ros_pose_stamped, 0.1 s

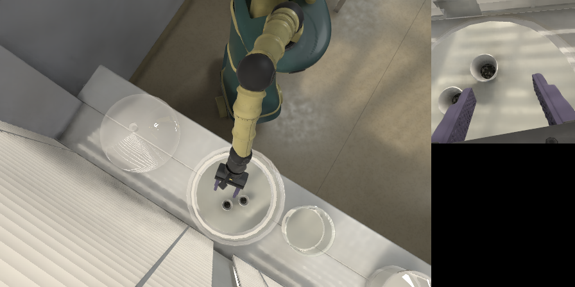R 585 -337 198, 48 -32 -82, -56 -83 0, 66. Camera 590 -378 1408, -16 4 -99, 23 97 0
pose: {position: {x: 0.5848, y: -0.3374, z: 0.1981}, orientation: {x: 0.911, y: -0.281, z: 0.290, w: 0.088}}
gripper: {position: 0.0664}

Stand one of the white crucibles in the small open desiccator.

pose: {position: {x: 0.6075, y: -0.3391, z: 0.1978}, orientation: {x: 0.900, y: -0.317, z: 0.282, w: 0.099}}
